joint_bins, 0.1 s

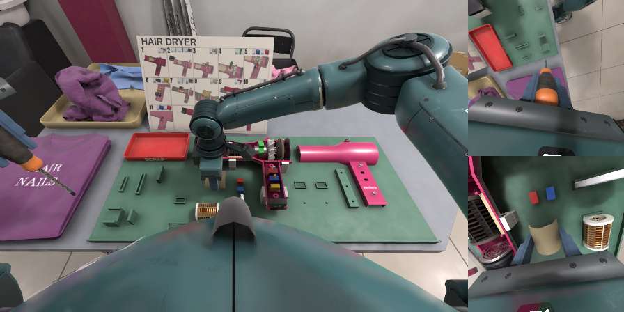R joints 92 3 -112 91 91 -68 -3, 397 51 45, 0 0 -100, -100 1 0, 50. L joints 106 83 -77 130 110 -110 110, 295 331 284, 1 0 -100, -86 50 -1, 29. Torso joints 407. Base. Head 0 52. Camera 105 0 508, 62 0 -78, 0 -100 0

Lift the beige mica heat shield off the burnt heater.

128 128 128 128 128 128 128 94 128 128 128 128 128 128 128 0 128 128 128 128 128 128
